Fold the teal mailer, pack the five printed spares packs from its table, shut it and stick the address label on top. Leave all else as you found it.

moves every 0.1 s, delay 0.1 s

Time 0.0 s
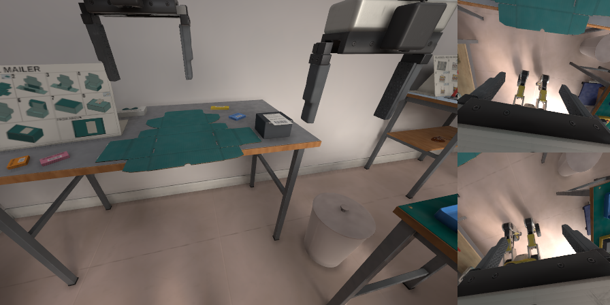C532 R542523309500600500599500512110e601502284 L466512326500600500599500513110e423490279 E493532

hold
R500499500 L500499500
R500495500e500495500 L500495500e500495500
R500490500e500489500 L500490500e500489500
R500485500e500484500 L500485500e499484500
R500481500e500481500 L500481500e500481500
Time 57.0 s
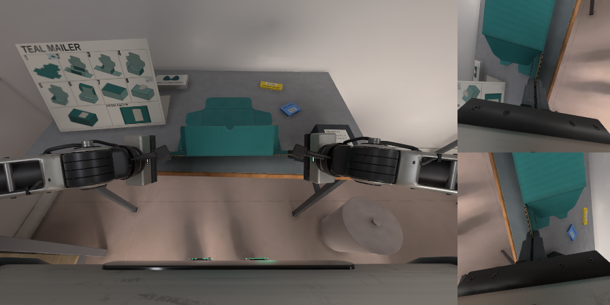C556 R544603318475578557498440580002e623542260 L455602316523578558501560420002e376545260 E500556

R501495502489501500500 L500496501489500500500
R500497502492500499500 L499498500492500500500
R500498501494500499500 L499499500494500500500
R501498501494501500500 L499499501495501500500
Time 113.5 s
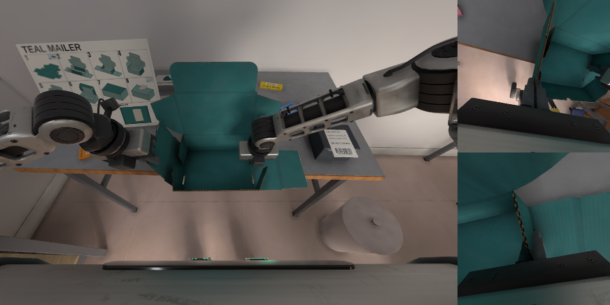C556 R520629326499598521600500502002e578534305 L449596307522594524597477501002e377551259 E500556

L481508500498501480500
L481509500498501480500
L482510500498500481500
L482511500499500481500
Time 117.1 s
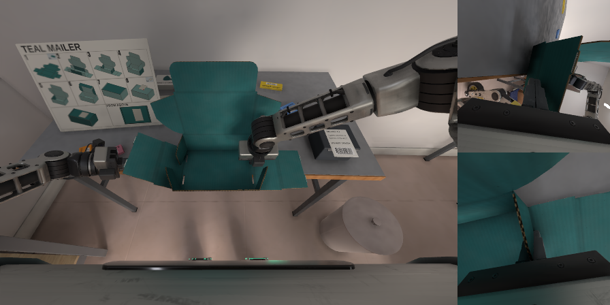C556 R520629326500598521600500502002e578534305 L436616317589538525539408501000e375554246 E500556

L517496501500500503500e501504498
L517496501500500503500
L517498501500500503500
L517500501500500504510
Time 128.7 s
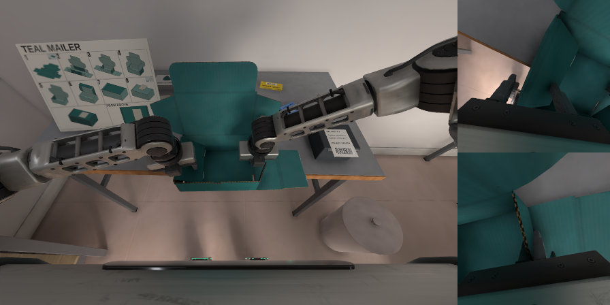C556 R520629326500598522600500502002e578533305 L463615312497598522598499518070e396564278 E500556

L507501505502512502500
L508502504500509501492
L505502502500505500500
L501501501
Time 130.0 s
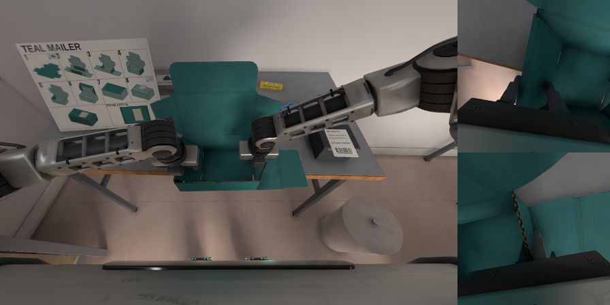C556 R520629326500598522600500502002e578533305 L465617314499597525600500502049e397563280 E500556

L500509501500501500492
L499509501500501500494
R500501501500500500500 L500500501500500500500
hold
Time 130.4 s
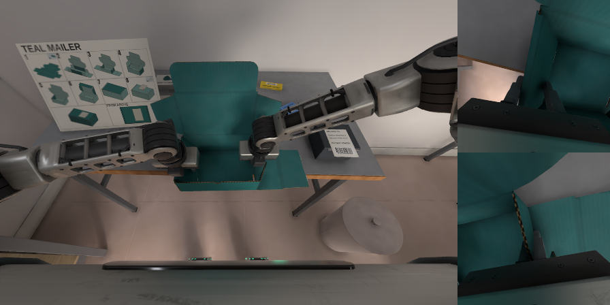C556 R520629326500598522600500502002e578533305 L464620314499597524600501502042e396564279 E500556

hold
hold
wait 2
L500501500500500500497
L500501500500500500496
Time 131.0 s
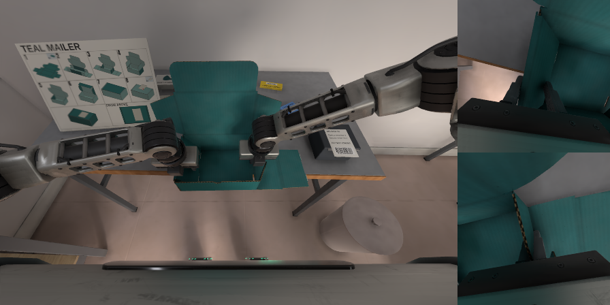C556 R520629326500598522600500502002e579533305 L464619314499597525600500502043e396563279 E500556

R500503500 L500500500500500501509
hold
R500504500
L500501500
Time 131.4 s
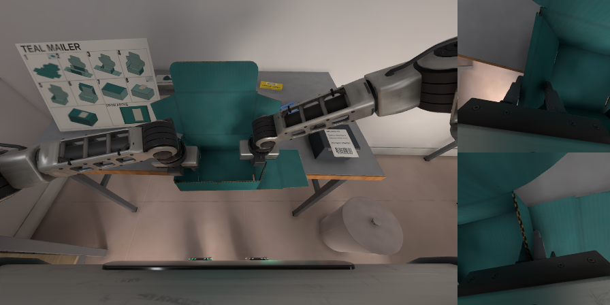C556 R520629327499598522600500502002e579533305 L464619314499597525600501502043e396563279 E500556

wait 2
L500504500499500499504
L500507500
L498509501499500500496
L498509501500500500492
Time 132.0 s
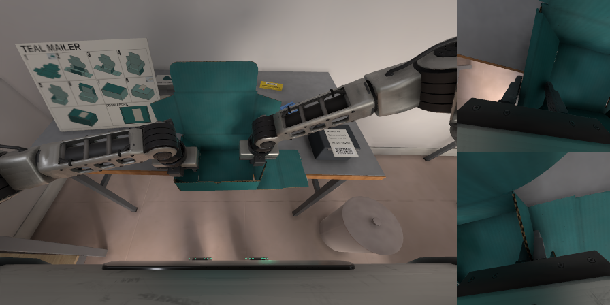C556 R520629327499598522600500502002e578533305 L464620314500597524600500502047e396564279 E500556

L497509501500500500495
L497509500500500500492
L496508500
L498508500500500500492
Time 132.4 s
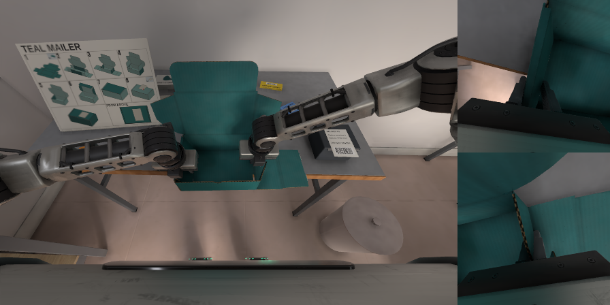C556 R520629327500598522600500502002e579533305 L463623314500597524600500502031e396565278 E500556

L496507501500500500493
L498506500
hold
hold
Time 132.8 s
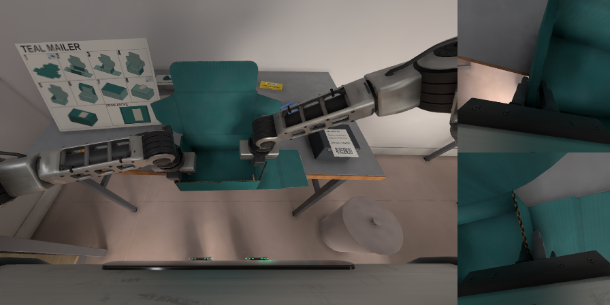C556 R520629327500598522600500502002e578533305 L462626314500597524600500502024e395565276 E500556

hold
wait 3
L498501501500500500495
L497502501
L497502500500500501493
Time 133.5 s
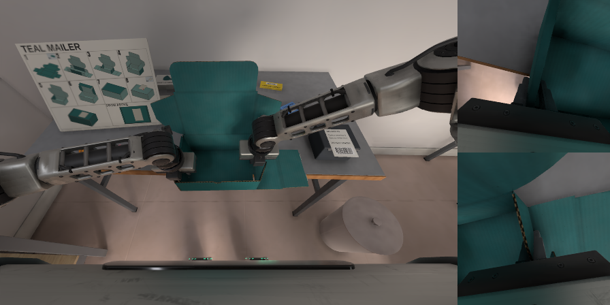C556 R520629327500598522600500502002e578533305 L462626314500597524600499502021e394565276 E500556

R500505500 L496503500
L498503500499500501493
R500504500 L498504500
L500503500500500500500
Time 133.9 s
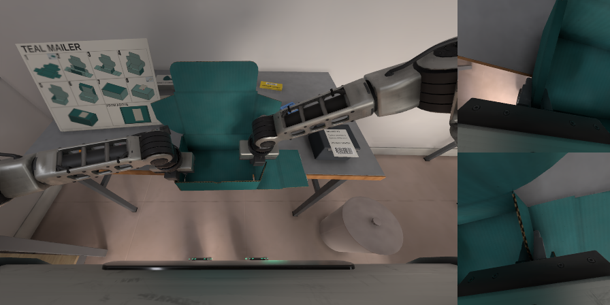C556 R520629327500598522600500502002e579534305 L460626314499597524600500502009e394565276 E500556

hold
hold
L501502500
R500503501500500500514 L501502500500500500504
R500503501500500500507
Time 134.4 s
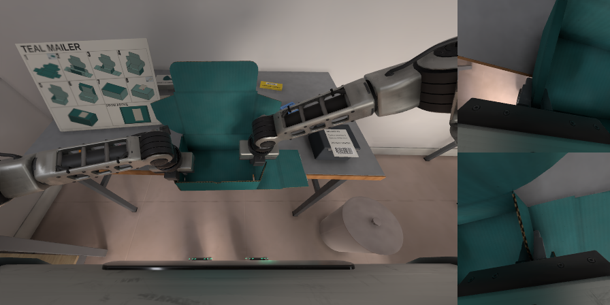C556 R520629327500598522600500502005e579533305 L460626314499597524600500502009e394565276 E500556

hold
R500501500496500500500 L501500500500500500497
R500500500492500500500
R499499501494500500500
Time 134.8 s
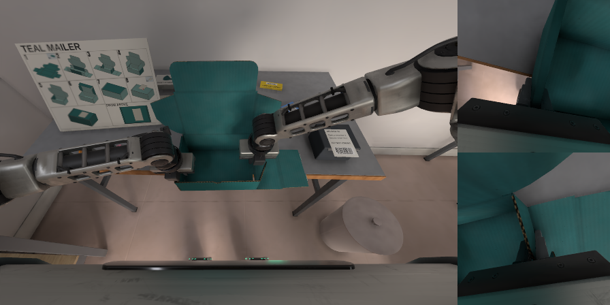C556 R520629326500598517600500502009e579533305 L460626314499597524600500502011e394565275 E500556

hold
hold
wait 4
L500499500
hold
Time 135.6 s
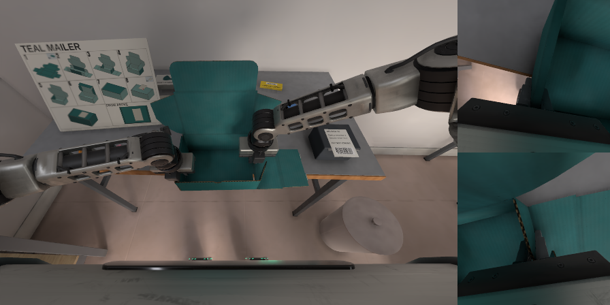C556 R520628327499599514600500502009e578533305 L460626314500597524600500503011e394565275 E500556

hold
hold
R500500500500500500497
hold
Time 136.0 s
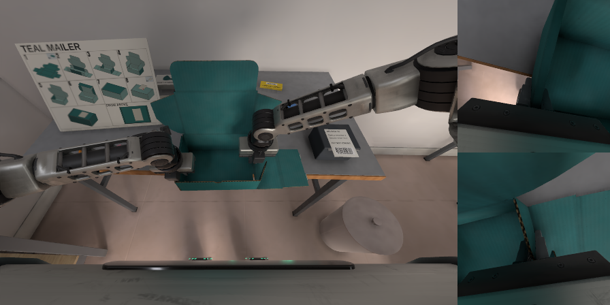C556 R520628327499599514600500502006e578533305 L460626314499597524600500502011e394565275 E500556

R500500500500500500497
hold
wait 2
R500501500501500500500
R500501499503500500500
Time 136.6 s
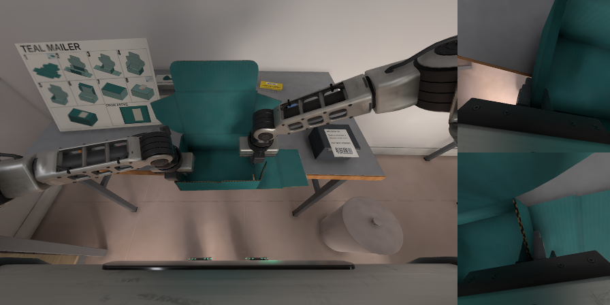C556 R520628327499599514600500502002e578533305 L460626314499597524600500502011e394565275 E500556

R501501499504500500500
R500502500504500500500
R500502500503500499500
R500503500503500499500
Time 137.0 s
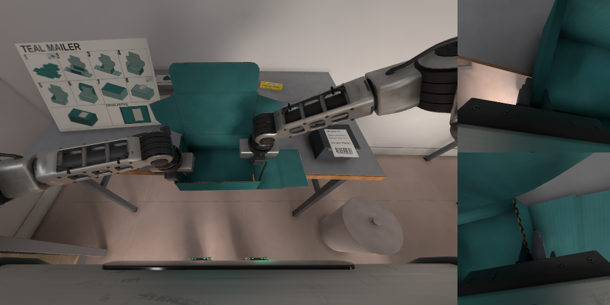C556 R520629327499598519600500502002e579533305 L460626314499597524600500502011e394565275 E500556

R501503500503500500500
hold
hold
L500500503
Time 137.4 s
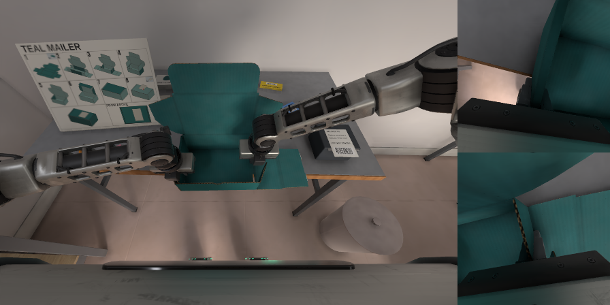C556 R520628327499598521600500502002e579533305 L460626314499597524600500502011e394565275 E500556

L500500507
L500500511
L499500514500500500500
L499500516
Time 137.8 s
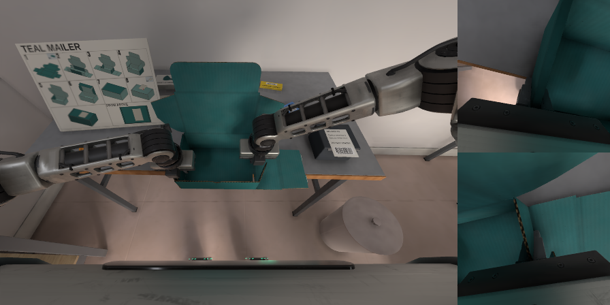C556 R521628327500598521600500499002e579533305 L460626317500597524600500502011e394565276 E500556

L499501517
L499500518
L500500517
L500500517
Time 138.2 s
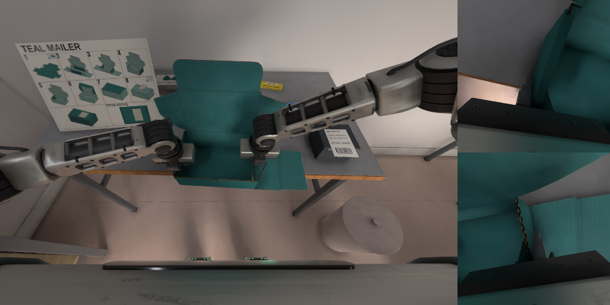C556 R521628327500598521600500498003e579533305 L460626323500597524600499502011e396564278 E500556

L499500516
L498500514
L498501511
L499501507
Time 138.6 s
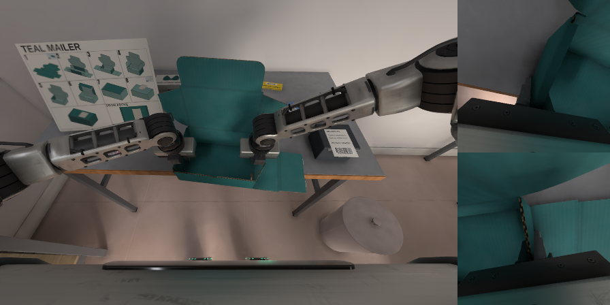C556 R521628327501598521600500498004e579533305 L460626328501597523600499501012e397564280 E500556

L499501505501499501497
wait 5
L499502503
L499503503
L500504503500498502496
L500505503500498502508
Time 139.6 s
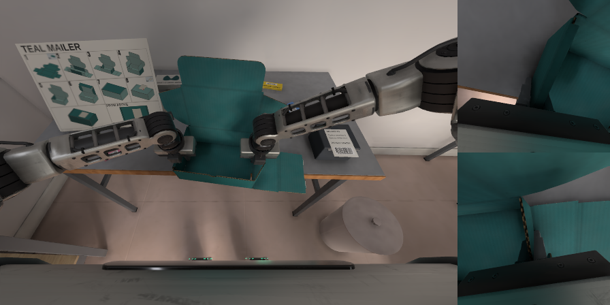C556 R521628327501598521600500498004e579533305 L460626328502597524600498501012e397564280 E500556

L500506503
L500507503e504500503
L500507503
L500507502
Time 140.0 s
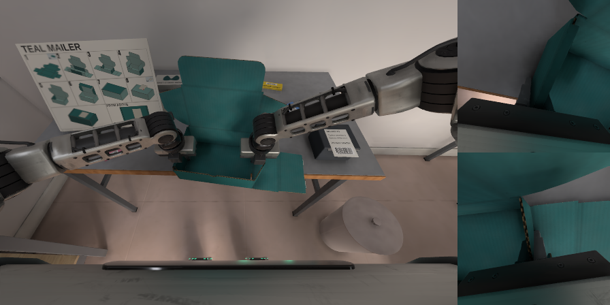C556 R521629327501598520600500498004e579534305 L460627329501597523600498501013e398564280 E500556

hold
hold
R496503498502497500500 L500506501500500502500
R497503498502498500500 L500506501500502502500
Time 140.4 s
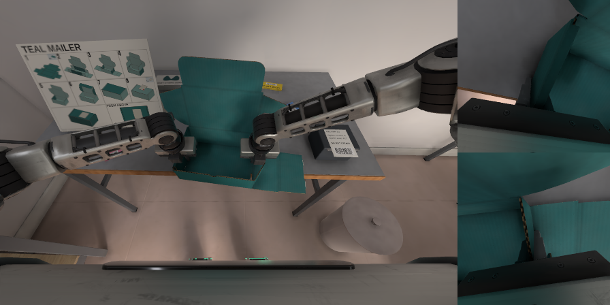C556 R521629327501598520600500498004e579534305 L460627329501597524600498501012e398564281 E500556

R497503498502501500500 L500506501500504502500
R498503498502503500500 L500506501500505501500
R499503498502503500500 L501506501500506501500
R500503498502504499500 L501505501500506501500
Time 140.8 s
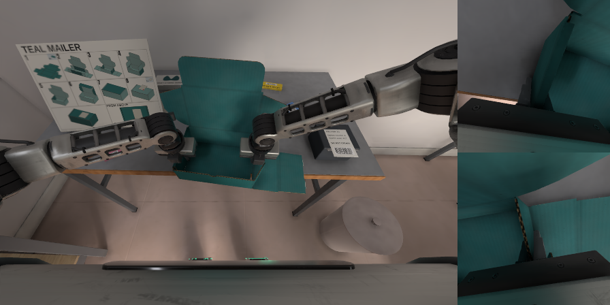C556 R521629327501598520600500492003e579534305 L460628329502597524600499494011e397563281 E500556

R500503499502504499500 L500505500500506501500
R501503501502504499500 L500505500500504500490
L500506500500502500500
L500506500500501500514
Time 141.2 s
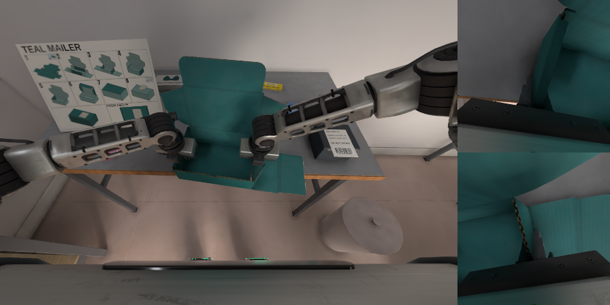C556 R521629327502598520599500488002e579535305 L460628329503597523599500487009e397563281 E500556

L500507500
L500508500500499500496
L499508500500499500492
L499509500
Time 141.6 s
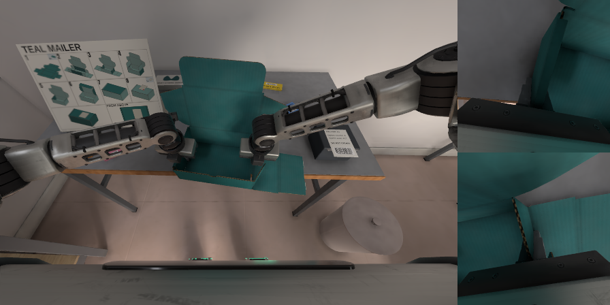C556 R522629327502598520599500488002e579535305 L461628329503597523599500487012e397563281 E500556

L499509500501500500495
L499510500
R500501501500500500500 L500501501499500500500
hold
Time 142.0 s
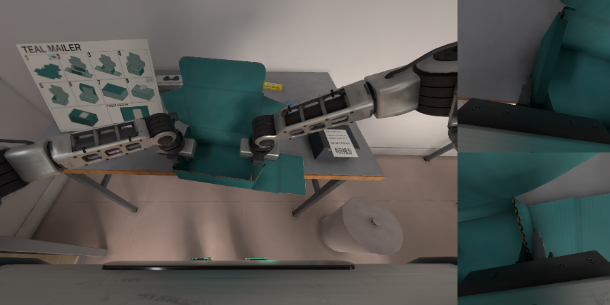C556 R521629327502598520599500488002e579535305 L461628329504597523599499487011e397563281 E500556

hold
hold
L500502499501500500500
L500502499501500500497
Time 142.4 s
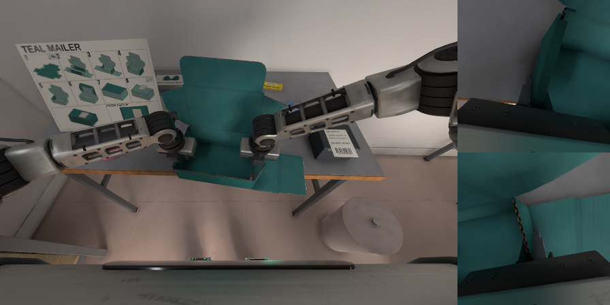C556 R522629327502598519599501488002e579535305 L461628330504597522599499487011e398563281 E500556

L500503499500500500504
L501504499500500500504
hold
R498500501501500500523
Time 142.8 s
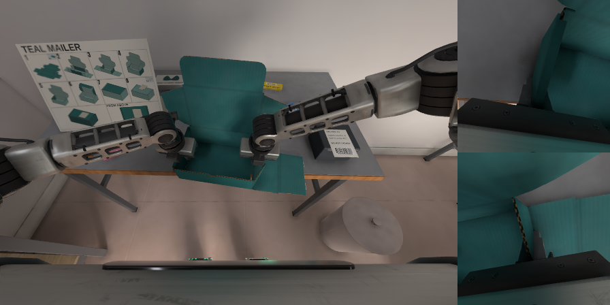C556 R522629327502598519599501488002e579535305 L460628330503597523599500486009e398563281 E500556

R493497504501501500500
R488495507501501499539
R485493508502501499500
R485493507502501499525
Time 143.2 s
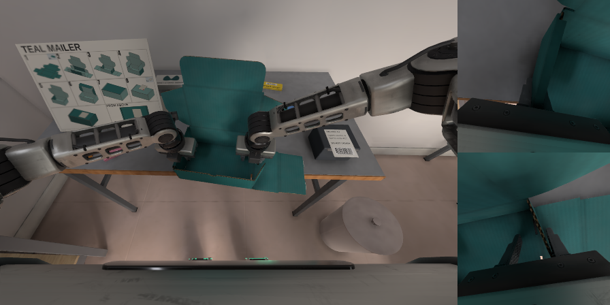C556 R518627328502598520599500488051e577535305 L460628329503597522599500486009e398563281 E500556

R485492507
R486493506501501500500
R489494504502501500500
R492494502503501500497
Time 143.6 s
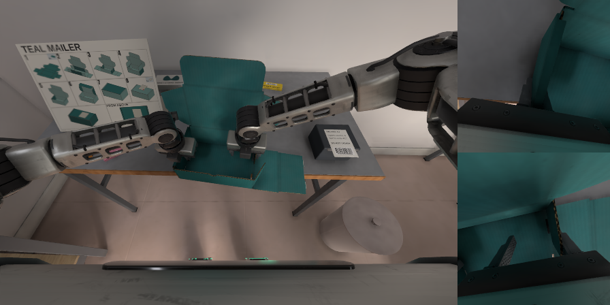C556 R512624331503597522599500486076e572534307 L460628329503597522599500487009e398563281 E500556

R492492504505500499507
R490492505506500499497
R489494507506500499500e487495503
R490496508506499499500
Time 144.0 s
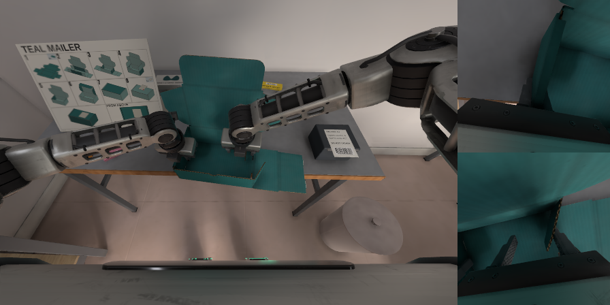C556 R508621332505596529599500485070e569533308 L460628329503597522599500487009e398563281 E500556

R494498506
hold
hold
hold
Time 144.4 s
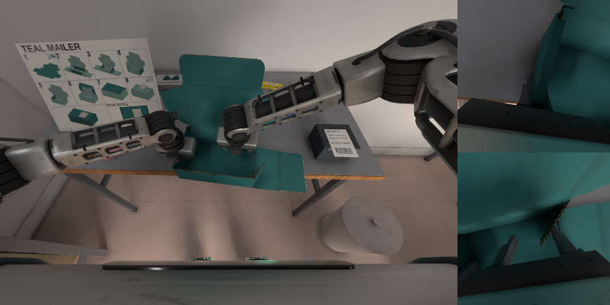C556 R506620334505594533599500486070e565532308 L460628329503597522599500487009e398563281 E500556

hold
R500500501501500500492
R499500503
R498501505502500500492
R497501506502500500500
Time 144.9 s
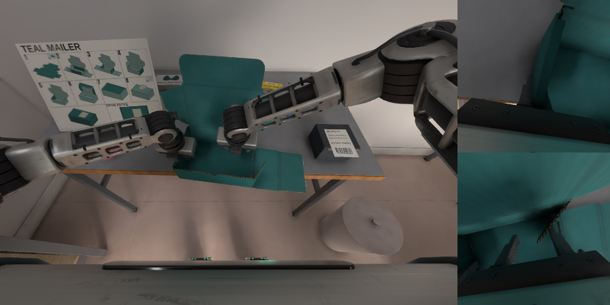C556 R506620335505594534599500486054e565532308 L460628329503597522599500487009e398563281 E500556

R497501506502500500500
R498500506502500500492
R499500506
R500501506
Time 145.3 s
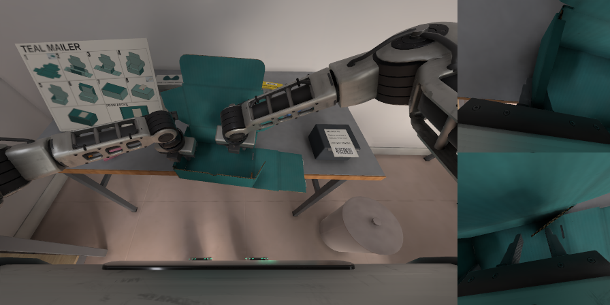C556 R505620337505593537599500486046e564533309 L460628329503598522599500487009e398563281 E500556

R500501504
hold
hold
R499500502500500500503
R499500504
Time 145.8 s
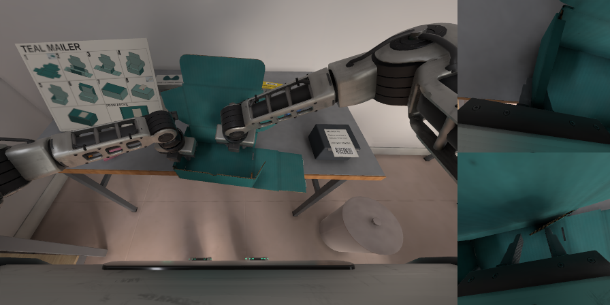C556 R505621339505593537599500486046e563533309 L460628329503598522599500487009e398563281 E500556

R499501506500499500500
R499501507500499500496
R499501506
R500500503
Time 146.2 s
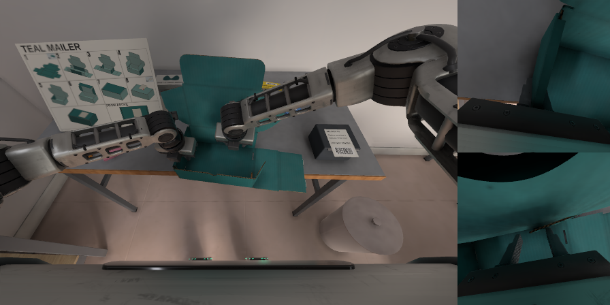C556 R505621341505593537599500486047e563533309 L460628329503598522599500487009e398563281 E500556

L501503499
hold
hold
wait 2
R500495496
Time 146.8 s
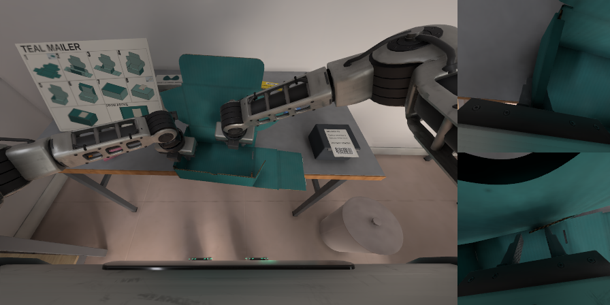C556 R505621341505593537599500486045e563533309 L460628330503598522599500488009e398563281 E500556

R500489491499499500503
R500482484497499500500e506485500
R502477480496500500492
R502473481495500501500
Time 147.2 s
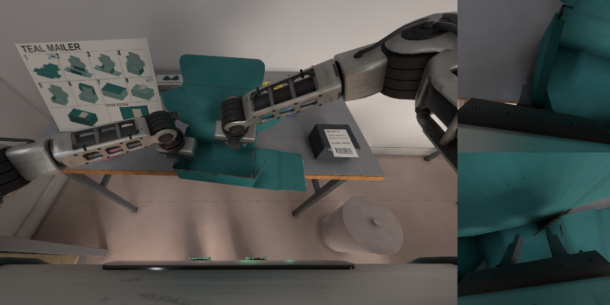C556 R505615336505594535599500487048e564530309 L461628329503597522599500487009e398563281 E500556

R503473483494500501500
R508478483494500500500
R514485481495500500500
R520493480495500501492e521491494
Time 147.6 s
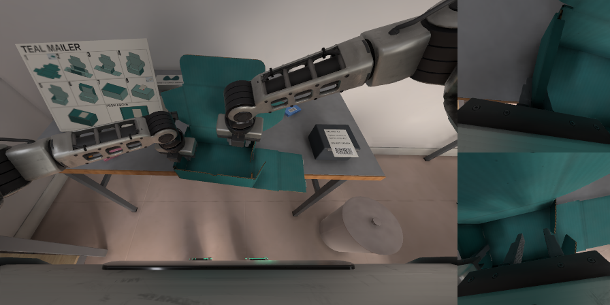C556 R508605328504596527599500487040e570523308 L461628329503597522599500487009e398563281 E500556

R524498480495500501500
R526501479495500500492
R527502478495500500500
R526501478496500500492
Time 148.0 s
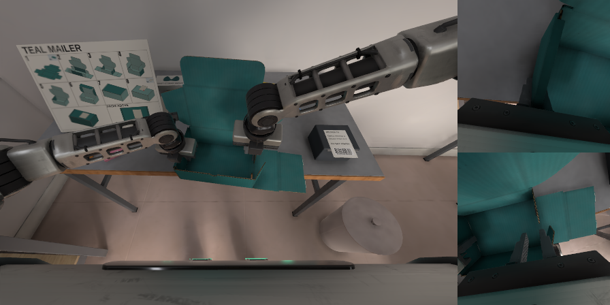C556 R518604320503598521599500487024e580521304 L461629329503597522599500487009e398563281 E500556

R525500478496501501500
R522504480496501500493
R517510484496500500500
R510520489498500500497e506508497
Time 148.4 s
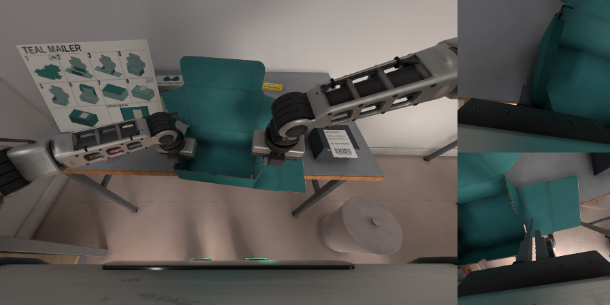C556 R528606311502599515599500486008e591522299 L461629330503597522599500486009e398563281 E500556

R504527494499500500500
R500525498
R499519499
R497511502
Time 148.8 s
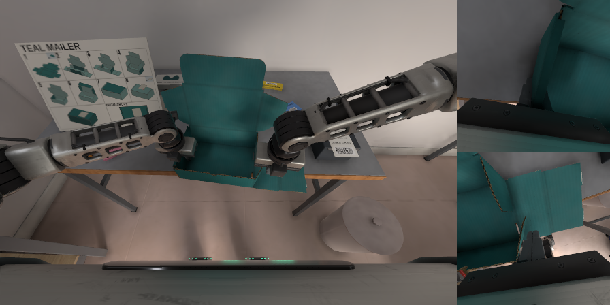C556 R529614308502599514599500487000e592526299 L461627329503597522599500486009e398563281 E500556

R493504506
R488499510
R485498513
R483499513
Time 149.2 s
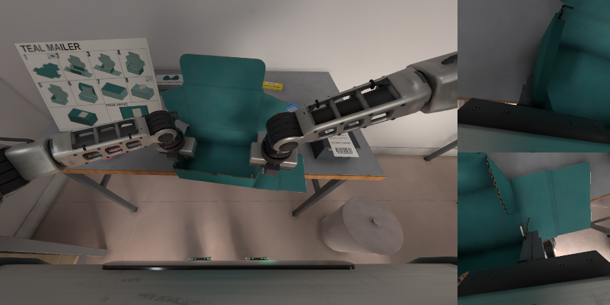C556 R526616311502599514599500487000e589528301 L461627329503597522599500487009e398563281 E500556

R481500510
R479500506e480499509
R478500503
R479500498
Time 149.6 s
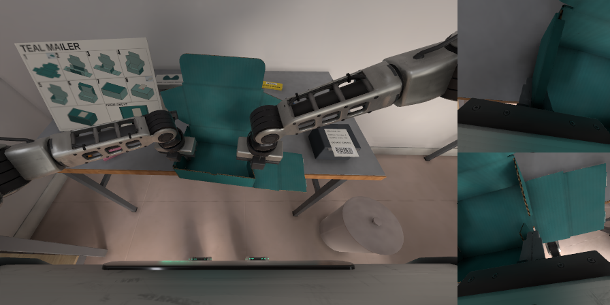C556 R518615315502599514599500487000e581528304 L461627329503598522599500487009e398563281 E500556

R480501494
R484501494
R488501495
R493501497
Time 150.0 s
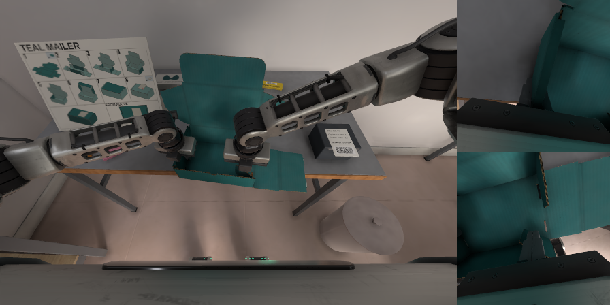C556 R510616313502599514599500487000e574529307 L461627329503597522599500486009e398563281 E500556

hold
hold
hold
R500500499
R498500497
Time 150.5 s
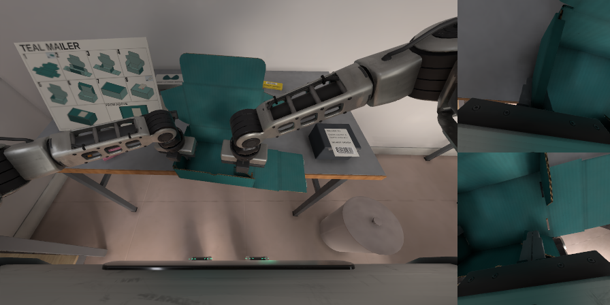C556 R509616312502599514599500487000e572530307 L461627329503597522599500486009e398563281 E500556

R497500496
R497501495
R497501495
R497500495
